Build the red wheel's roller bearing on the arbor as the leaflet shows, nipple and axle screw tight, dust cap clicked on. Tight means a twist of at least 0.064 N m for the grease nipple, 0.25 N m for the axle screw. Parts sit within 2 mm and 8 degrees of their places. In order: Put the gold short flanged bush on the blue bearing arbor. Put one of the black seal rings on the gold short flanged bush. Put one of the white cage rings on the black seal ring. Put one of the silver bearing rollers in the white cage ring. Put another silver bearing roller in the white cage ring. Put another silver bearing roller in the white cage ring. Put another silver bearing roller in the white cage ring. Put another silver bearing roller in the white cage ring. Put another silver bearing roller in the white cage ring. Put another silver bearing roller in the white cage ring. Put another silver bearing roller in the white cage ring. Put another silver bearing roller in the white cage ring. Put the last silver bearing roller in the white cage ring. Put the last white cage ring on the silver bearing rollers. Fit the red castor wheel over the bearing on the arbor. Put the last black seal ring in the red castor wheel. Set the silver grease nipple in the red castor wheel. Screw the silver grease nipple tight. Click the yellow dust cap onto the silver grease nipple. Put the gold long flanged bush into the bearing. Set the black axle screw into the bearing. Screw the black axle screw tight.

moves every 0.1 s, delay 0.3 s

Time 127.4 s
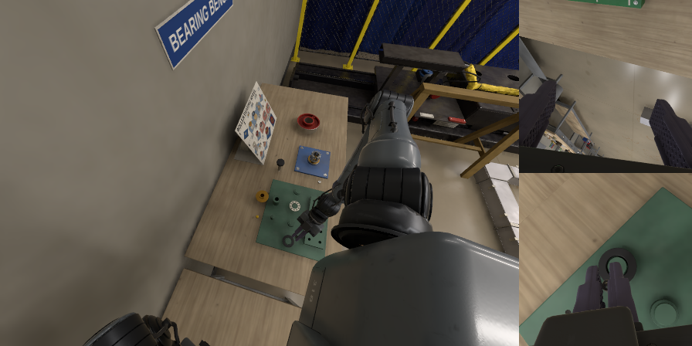C560 R545698288450578464444503583010e592578349 L475632189534576444552535578094e428532172 E434560

R521492558502514499500
R520493558502514500500
R520494558502514500500
R520494558501514501500
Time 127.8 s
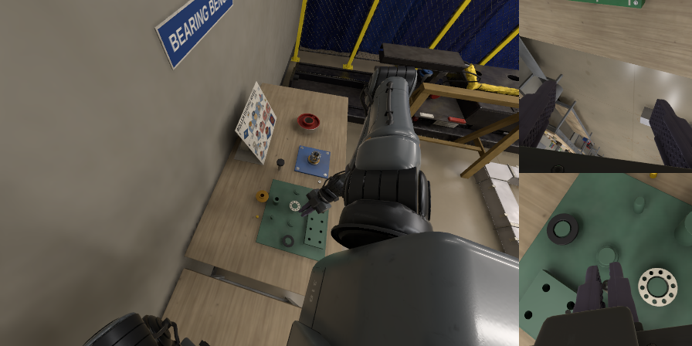C560 R550693317445580476461501592010e582565358 L472630194534576445551535579094e425531177 E434560

R520494559501515502500
R521495559501515502500
R521496558501515502500
R520496559501515503500
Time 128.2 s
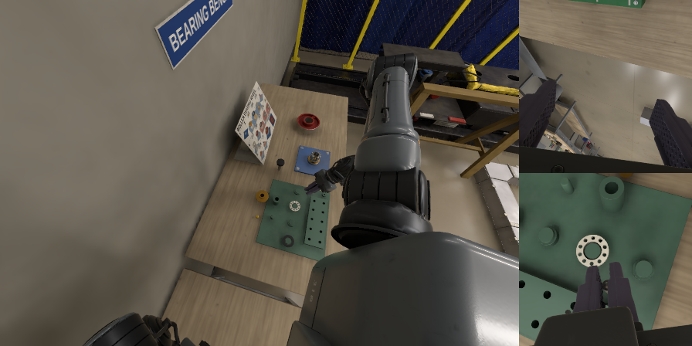C560 R563691340440580491485499599010e585564353 L475632189533576444552535578094e428532172 E434560

R520497559501515504500
R521498559501516504500
R521500559501517505500
R518506551501516506500
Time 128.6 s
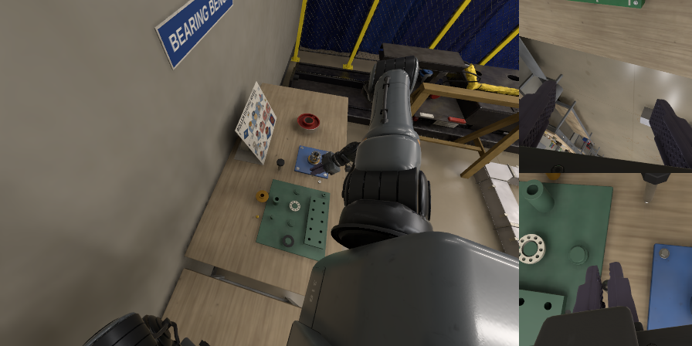C560 R571689363437577504504499600010e588568352 L475632189533576444552535578094e428532172 E434560

R513514535500513505500
R507522519500509504500
R502528508501505502500
R501524501
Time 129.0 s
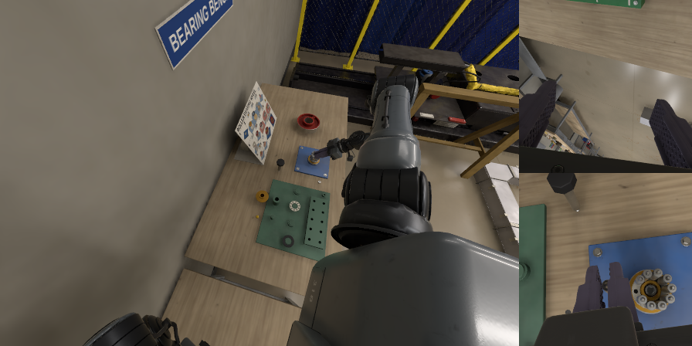C560 R579690386433572518527500596010e595580347 L475632189533576444552535578094e428532172 E434560

R500511500
hold
hold
R500501499
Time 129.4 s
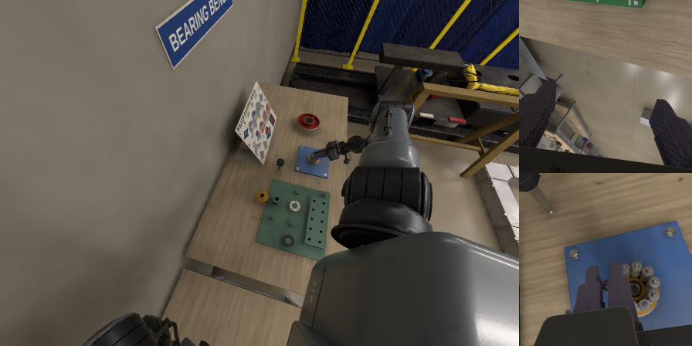C560 R577699395433570523532501595010e594589349 L472630194534576444551535579094e425531177 E434560

hold
hold
R501501502
R502503503501499500500
